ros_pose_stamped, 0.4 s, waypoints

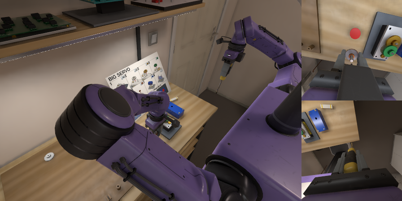R 318 -319 1140, 0 0 -100, 2 -100 0, 30. L 379 107 948, 0 0 -100, 11 -99 0, 38. Base. Camera 108 388 1523, 54 -49 -68, -67 -75 1
right_pose: {position: {x: 0.3184, y: -0.3185, z: 1.1403}, orientation: {x: 1.000, y: 0.010, z: 0.001, w: 0.000}}
right_gripper: {position: 0.0296}
left_pose: {position: {x: 0.3790, y: 0.1074, z: 0.9480}, orientation: {x: 0.999, y: 0.053, z: -0.001, w: 0.001}}
left_gripper: {position: 0.0384}
base: {forward: 0.0000, left: 0.0000, turn_left: 0.000}

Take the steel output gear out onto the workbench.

right_pose: {position: {x: 0.3190, y: -0.3193, z: 1.1399}, orientation: {x: 1.000, y: 0.014, z: 0.000, w: 0.000}}
right_gripper: {position: 0.0204}
left_pose: {position: {x: 0.3775, y: 0.1087, z: 0.8780}, orientation: {x: 0.999, y: 0.052, z: -0.002, w: 0.001}}
left_gripper: {position: 0.0000}
base: {forward: 0.0000, left: 0.0001, turn_left: -0.001}
